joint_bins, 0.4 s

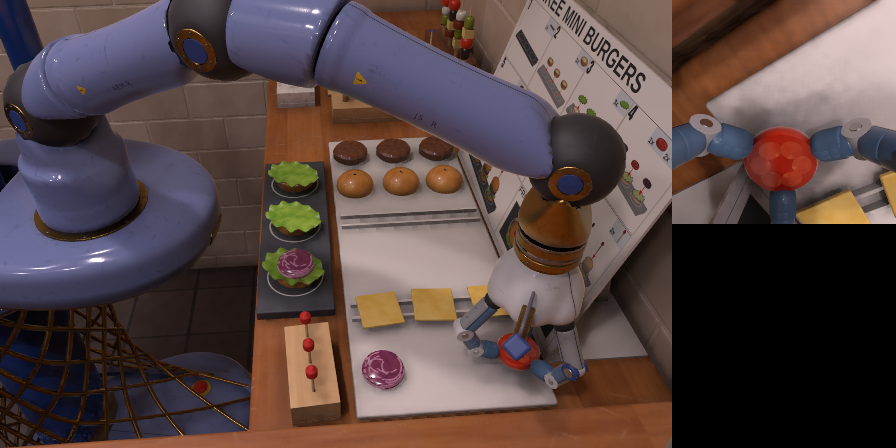R joints 24 57 9 51 -8 72 -146, 642 -219 926, 0 0 -100, -63 77 0, 39, tips 0 -30 132, 23 13 132, -23 13 132. Torso joints 530. Base. Camera 494 -612 1435, -9 76 -65, 99 10 -2

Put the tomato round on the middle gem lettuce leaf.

128 125 129 122 128 137 128 44 128 128 128 128 128 128 128 128 128 128 128 128 128
